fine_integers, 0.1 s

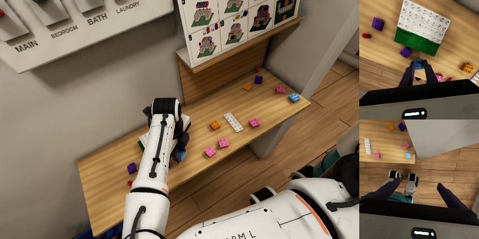R 299 -197 282, 0 0 -100, 0 -100 0, 128. L 360 428 48, 0 0 -100, 61 -79 0, 31. Base. Camera 81 463 652, 56 -13 -82, -39 -91 -13
29864,-19729,28169,31383,-38,40,12800,36034,42847,4754,-29730,-10067,-68,3053,0,0,0

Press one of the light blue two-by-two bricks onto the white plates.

29903,-19727,28153,31384,-37,32,12800,39883,44311,7654,-30431,-7704,-71,2057,21,4,-4
